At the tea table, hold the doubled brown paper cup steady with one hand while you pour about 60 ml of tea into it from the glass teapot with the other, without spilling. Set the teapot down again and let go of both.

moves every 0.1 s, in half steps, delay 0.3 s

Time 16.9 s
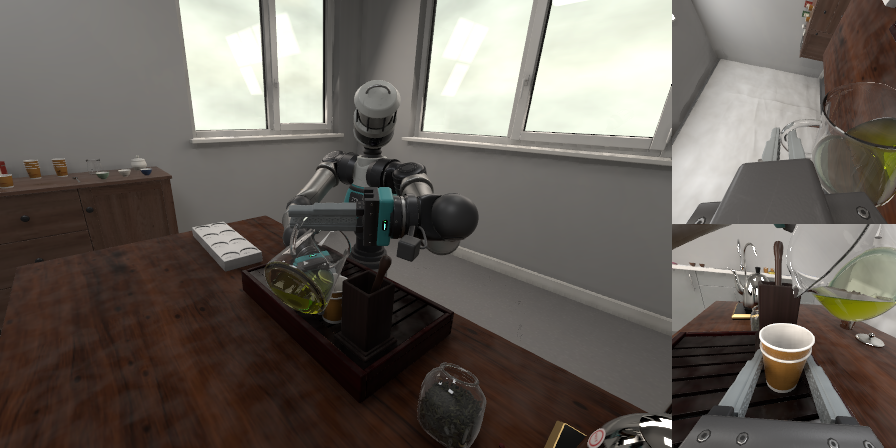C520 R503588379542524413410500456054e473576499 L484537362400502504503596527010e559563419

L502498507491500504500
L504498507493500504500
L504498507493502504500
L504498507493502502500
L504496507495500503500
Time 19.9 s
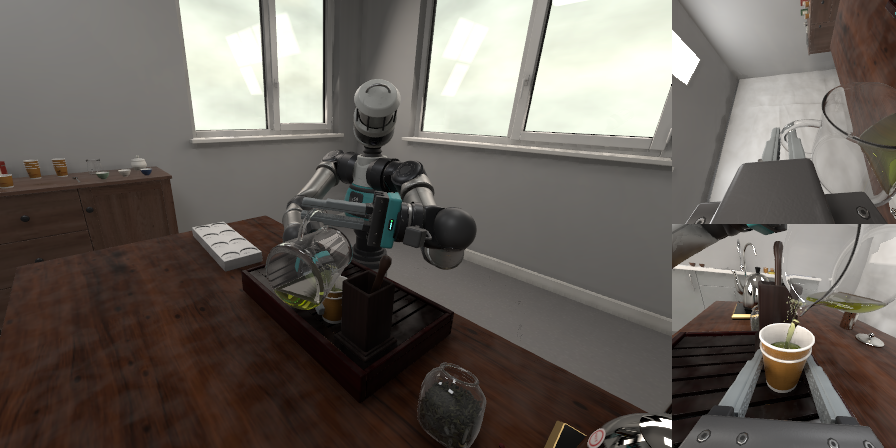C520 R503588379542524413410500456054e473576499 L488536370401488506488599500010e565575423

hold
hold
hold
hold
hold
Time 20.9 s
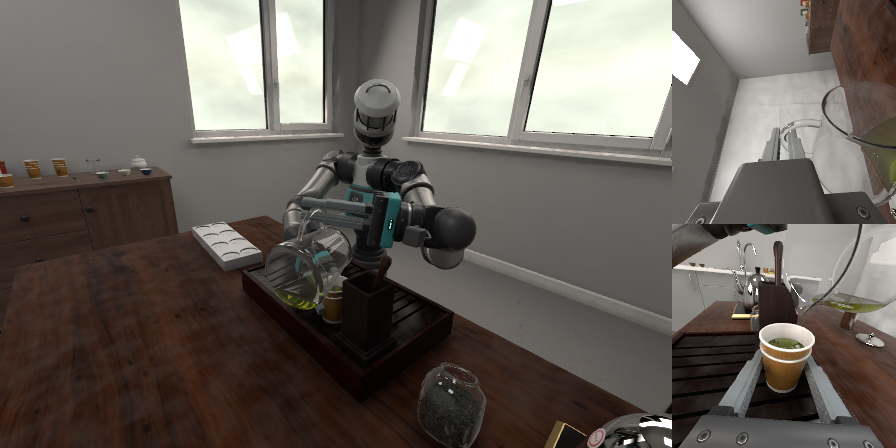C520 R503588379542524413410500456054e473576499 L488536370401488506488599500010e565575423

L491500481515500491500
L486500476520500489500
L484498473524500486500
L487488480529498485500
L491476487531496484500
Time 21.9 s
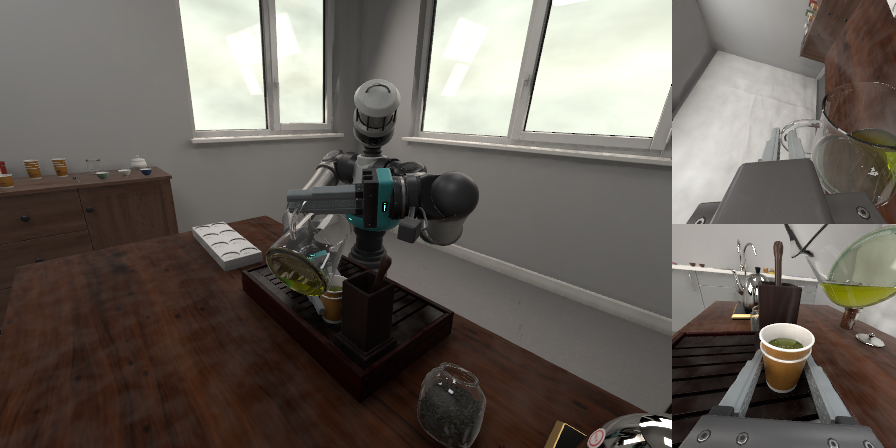C520 R503588379542524413410500456054e473576499 L484530363400507502508592538010e559559419

L551492510530484489500
L557502505531482492500
R500500500500500500497 L559508503531482492500
L564518502529482491500
L566526501529482491500
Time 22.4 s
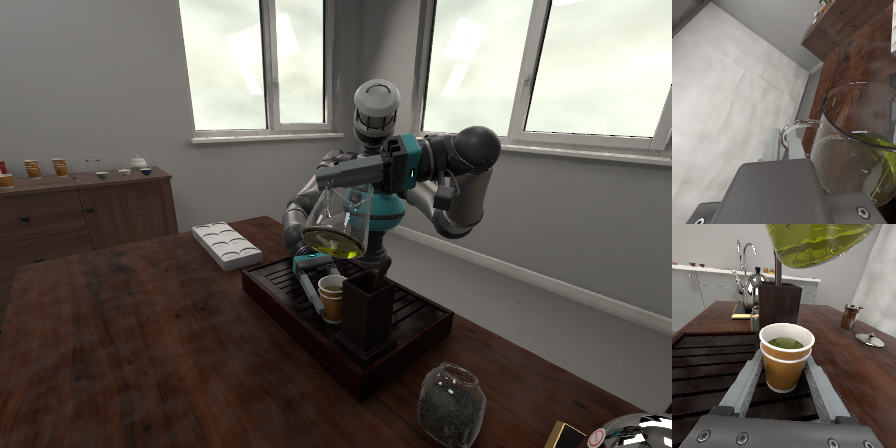C520 R503588379542524413410500456054e473576499 L496524366402520493511577563010e569556419

L569532496531482494500e567500522
L571536490532480496500
L570538486530480496500
L573540484530482496500
L575542481532480498500
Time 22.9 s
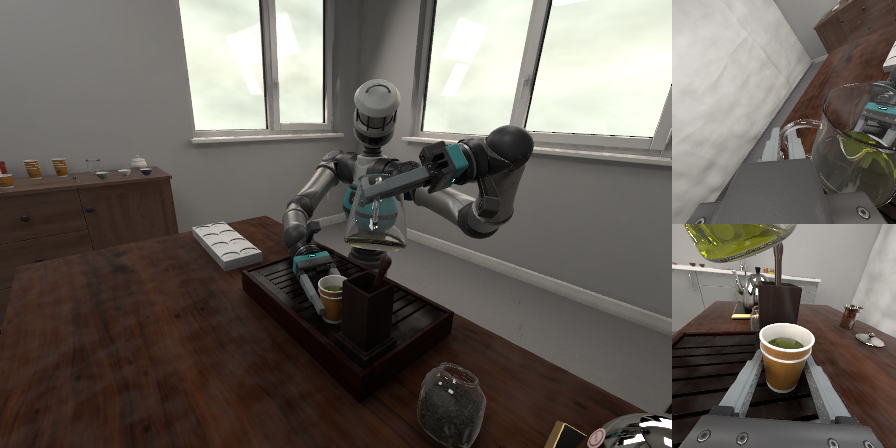C520 R503588379542524413410500456054e473576499 L514531366407531482502555583010e586557423

L574546478531478500500
L576552473529478501500
L578560465529476501500
L580562463524474502500
L580560463520474503500
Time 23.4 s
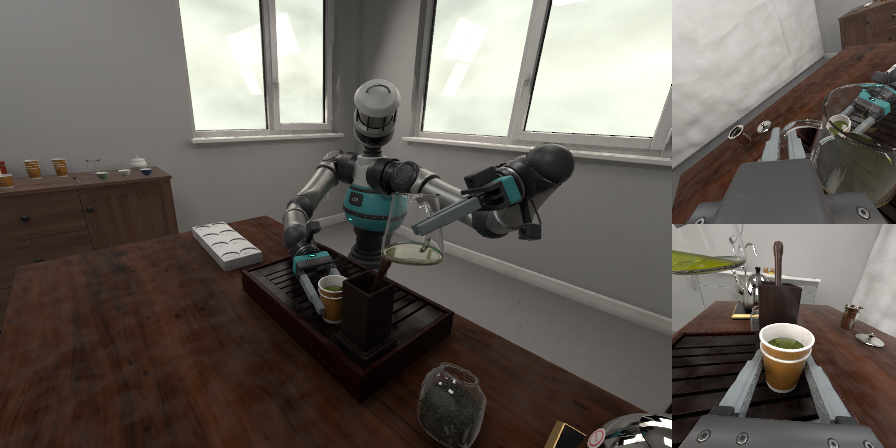C520 R503588379542524413410500456054e473576499 L534543360411538474485530594010e597559429

L581560461516474502500
L579562459512474501500
L577568460508474502500
L572576461506474502500
L558580462504476501500
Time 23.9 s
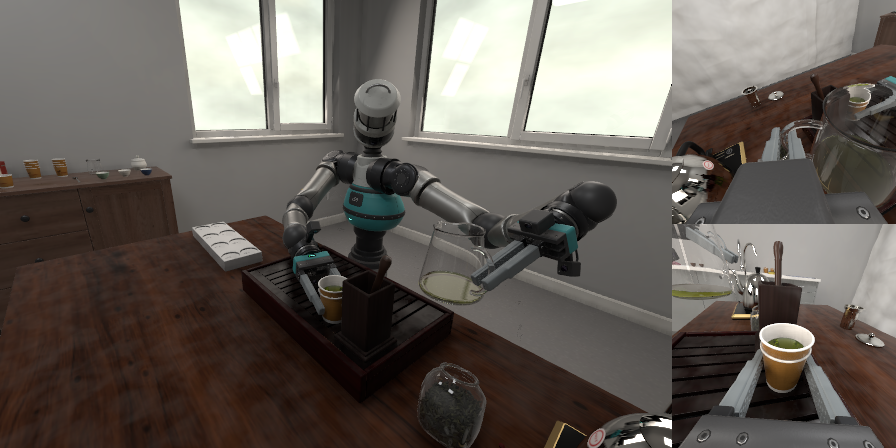C520 R503588379542524413410500456054e473576499 L556559350418542461462512592010e598567431

L542582466502482501500
L525578478501490498500
L511570489500494500500
L505554497502496501500
L502540501
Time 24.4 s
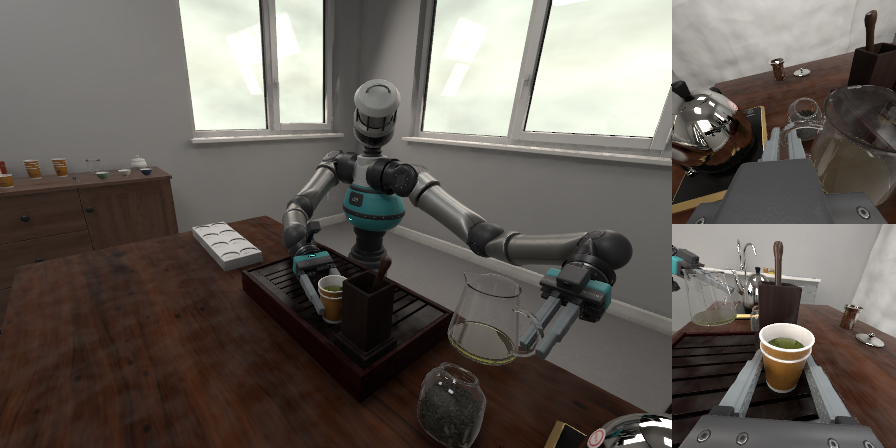C520 R503588379542524413410500456054e473576499 L571578340426542447445509583010e598574434

L500524500
L500516500
hold
hold
hold
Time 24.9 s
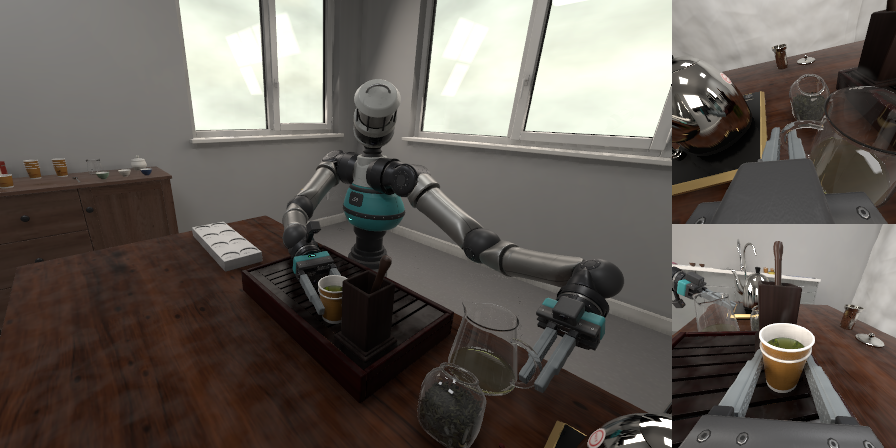C520 R503588379542524413410500456054e473576499 L573592339428543445443509582010e596579435

R500500500500500500526 L498502499500502500519
hold
hold
hold
hold
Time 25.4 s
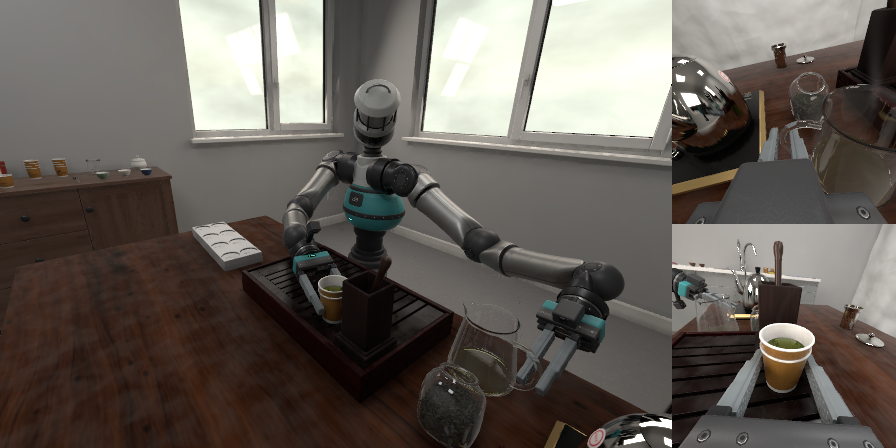C520 R503589379542524413410500456061e473576499 L573593338428543446444508582019e596579434

hold
R499498504 L503498503
R495496509 L508494508
R489492520 L519486515
R485486533e453500529 L531478525
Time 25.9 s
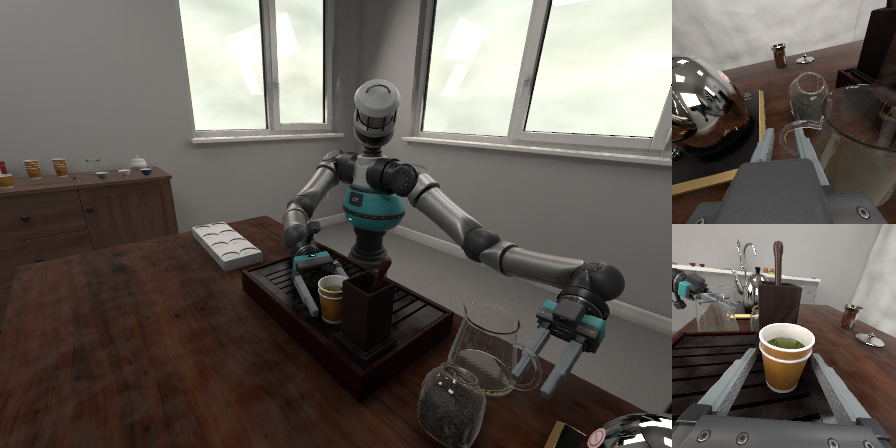C520 R504588379542524413410500456080e473576499 L573593339428543446444508582029e596578434

R480480542 L537466531
R477470548500496500500 L540456529
R476460550500494500500 L536452526
R476452552500490500500 L533450525
R482454545500488500500e459482528 L526460519
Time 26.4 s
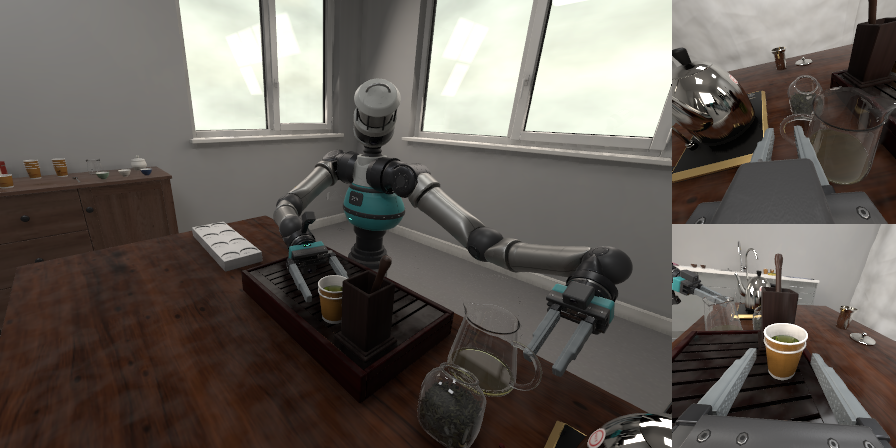C520 R500585387542524413410500456080e464576505 L581587345428543446443509582029e600579437

R484456535500490500500 L516472510
R489464526 L507482506
R493476517
R497486510500498500500
R499494504
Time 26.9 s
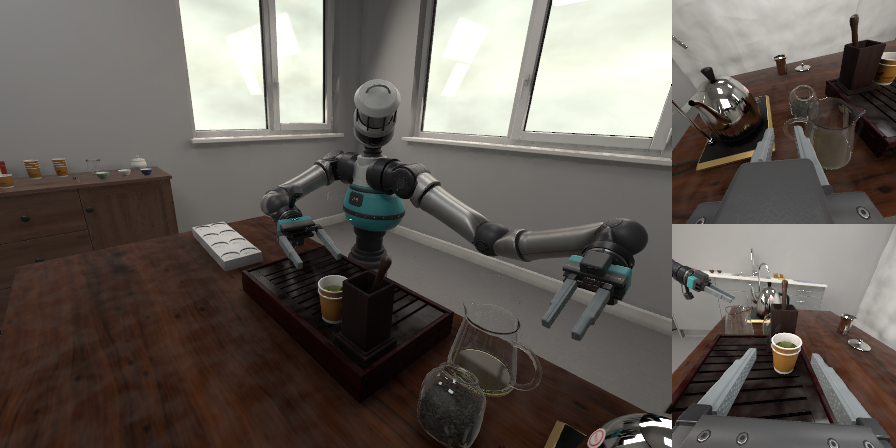C520 R494572399549524416414500450080e451573514 L588576350428543446444509582029e604576439

hold
hold
hold
hold
hold
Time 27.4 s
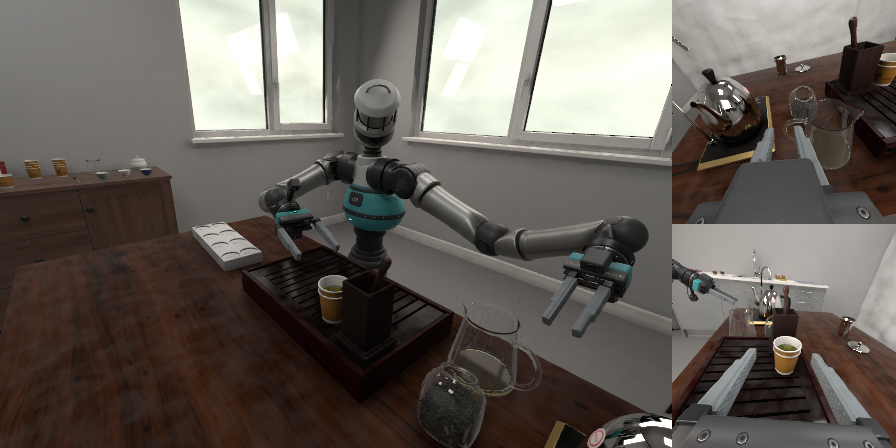C520 R493570401550524417414499449080e450571515 L588576350428543446444508582029e604576439

hold
hold
hold
hold
hold
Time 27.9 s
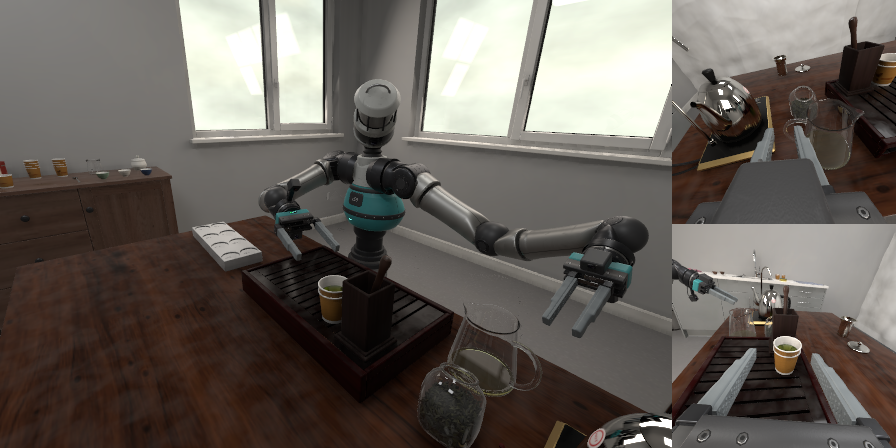C520 R493570401550524417414500449080e450571515 L588576350428543446444508582029e604576439

hold
hold
hold
hold
hold
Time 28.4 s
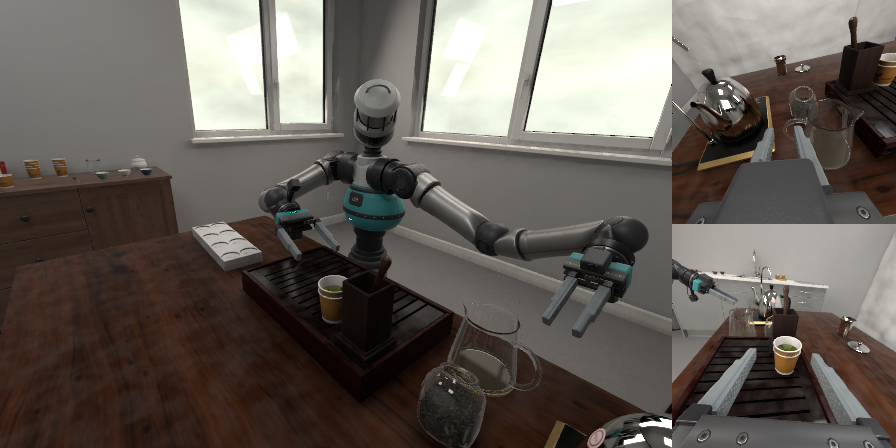C520 R493570401550524417414500449080e450571515 L588576350428543446444508582029e604576439

hold
hold
hold
hold
hold
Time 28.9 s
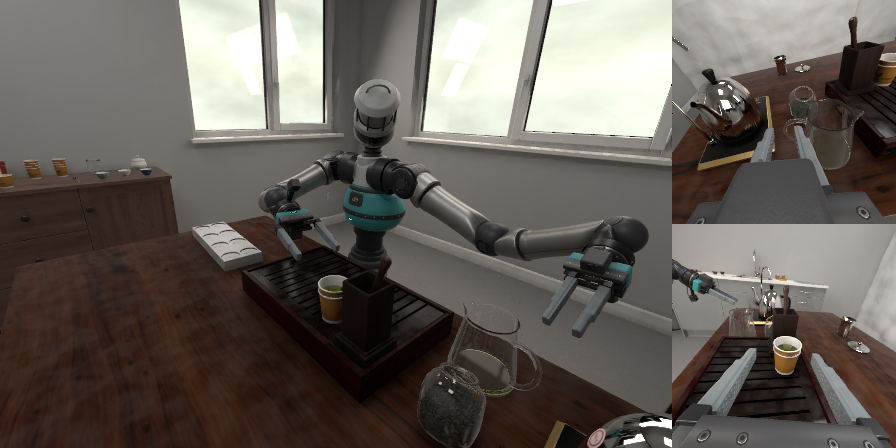C520 R493570401550524417414500449080e450571515 L588576350428543446444508582029e604576439

done
